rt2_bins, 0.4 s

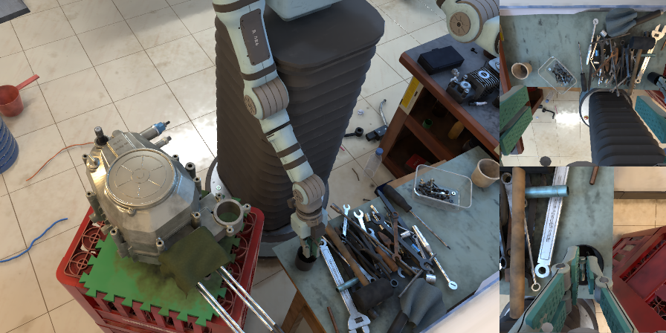R 428 -169 634, 30 0 -96, 0 -100 0, 9. L 552 212 1028, 0 0 -100, 0 -100 0, 120. Camera 731 -604 1740, -46 32 -83, 51 86 5

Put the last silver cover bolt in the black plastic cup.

0 128 128 126 128 128 128 239 128 128 128 128 128 128 0
